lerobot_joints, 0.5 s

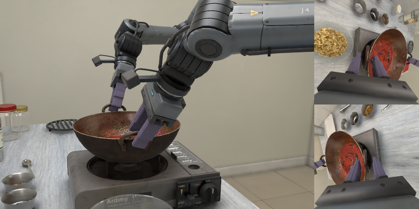R joints 11 39 -22 103 -63 -30 -78, 465 -189 205, 33 45 -83, 3 -88 -47, 36. L joints 24 40 -44 102 -52 -30 -72, 478 114 206, 33 -47 -82, -8 -88 47, 36. Torso joints 611. Base. Camera 652 735 403, -32 -93 -20, -95 32 1
{"right_j1.pos": 10.6, "right_j2.pos": 39.1, "right_j3.pos": -22.1, "right_j4.pos": 102.8, "right_j5.pos": -63.0, "right_j6.pos": -29.7, "right_j7.pos": -78.4, "right_grip.pos": 38, "left_j1.pos": 24.2, "left_j2.pos": 40.0, "left_j3.pos": -44.4, "left_j4.pos": 102.0, "left_j5.pos": -52.1, "left_j6.pos": -29.7, "left_j7.pos": -72.2, "left_grip.pos": 38, "t1.pos": 610.6, "forward.pos": 0.0, "left.pos": 0.0, "turn_left.pos": 0.0}

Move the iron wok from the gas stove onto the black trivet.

{"right_j1.pos": 10.6, "right_j2.pos": 39.2, "right_j3.pos": -22.1, "right_j4.pos": 102.7, "right_j5.pos": -63.0, "right_j6.pos": -29.6, "right_j7.pos": -78.4, "right_grip.pos": 0, "left_j1.pos": 24.3, "left_j2.pos": 39.9, "left_j3.pos": -44.5, "left_j4.pos": 101.9, "left_j5.pos": -52.1, "left_j6.pos": -29.7, "left_j7.pos": -72.2, "left_grip.pos": 0, "t1.pos": 610.6, "forward.pos": 0.0, "left.pos": 0.0, "turn_left.pos": 0.0}
